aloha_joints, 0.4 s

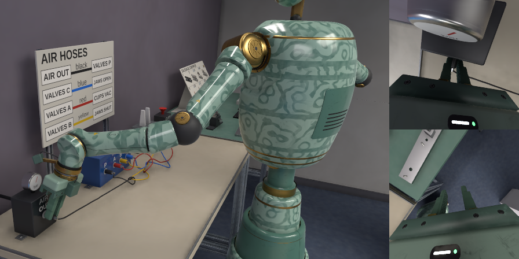R joints -20 66 4 128 71 -94 71, 335 -431 149, 30 -15 -94, -17 -98 11, 34. L joints -19 50 39 60 66 -74 4, 188 781 58, 12 32 -94, 49 -84 -22, 13. Torso joints 433. Base. Camera -708 1079 625, 70 -63 -32, -65 -76 6
[-0.324, 0.878, 0.682, 1.049, 1.150, -1.291, 0.069, 0.12, -0.349, 1.160, 0.076, 2.229, 1.238, -1.632, 1.247, 0.31, 0.433, 0.000, 0.000, 0.000]

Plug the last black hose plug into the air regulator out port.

[-0.342, 0.864, 0.699, 1.074, 1.139, -1.255, 0.061, 0.06, -0.338, 1.160, 0.067, 2.227, 1.240, -1.636, 1.250, 0.31, 0.433, 0.000, 0.000, -0.002]
